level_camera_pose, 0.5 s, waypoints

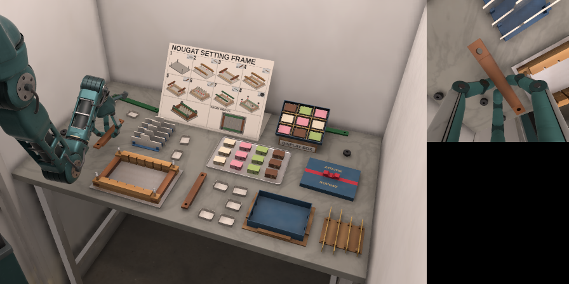R -380 922 1191, 0 100 1, 14 1 -99, 20, tips 0 -15 150, 23 13 153, -12 7 150. Base. Camera 1012, 0 63 78, 100 0 0
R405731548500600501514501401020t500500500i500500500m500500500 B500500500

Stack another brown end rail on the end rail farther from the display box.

R409730520500600500516500401005t500506497i483491492m509496496
